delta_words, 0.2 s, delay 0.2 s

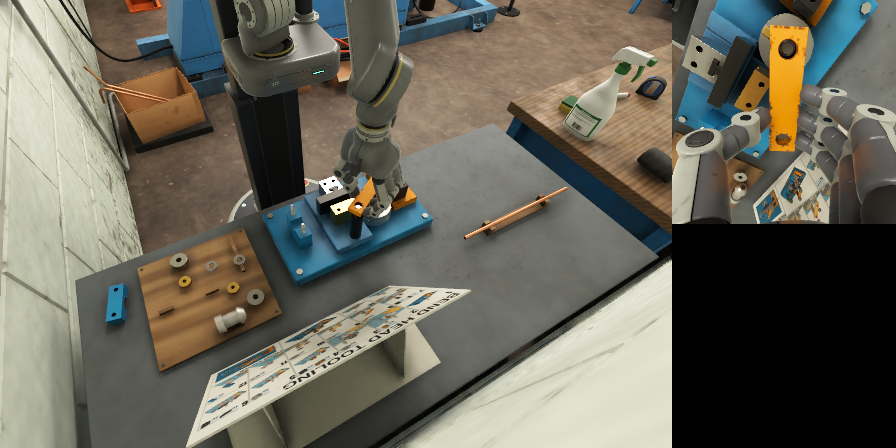R 75 560 488, 2 100 3, 85 0 -52, 26, tips 0 -26 175, 30 24 178, 0 24 178, -30 24 178. Base. Camera 729, 2 81 59, 100 -2 0

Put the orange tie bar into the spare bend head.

R left 1 down 8 tipaway 0 close 15t500518494i500488496m500489496r500489496 B500500500
